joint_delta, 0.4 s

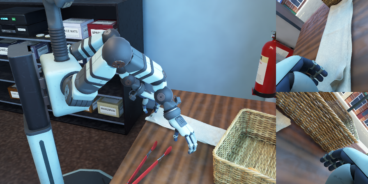R joints 162 41 -2 123 61 7 31, 387 -475 66, 1 0 -100, 31 -95 0, 70, tips 12 -2 104, 18 81 106, 3 81 105, -11 81 102. L joints 116 -21 78 93 74 14 11, 400 -174 43, 1 0 -100, -97 25 -1, 32, tips 12 -17 104, 18 -61 106, 3 -62 106, -11 -62 103. Torso joints 609. Camera -61 -1083 673, 36 81 -46, 91 -42 -4

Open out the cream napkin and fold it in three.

R501500499500500500499499t500500500i500499500m500499500r500500500 L470498491502504528502501t500500500i500500500m500500500r500500500
